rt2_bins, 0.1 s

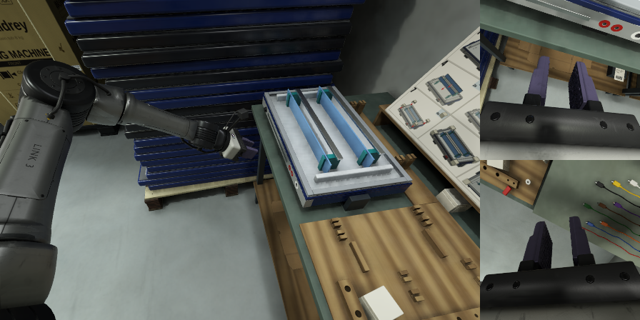R 301 -322 383, 39 0 -92, -1 -100 0, 25. L 617 391 88, 70 -41 -58, -50 -87 0, 28. Base. Head 44 48. Camera 215 53 623, 48 46 -75, 69 -72 0

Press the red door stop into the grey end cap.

0 128 128 128 128 128 128 186 128 128 128 128 128 128 180 125 125 128 128 128
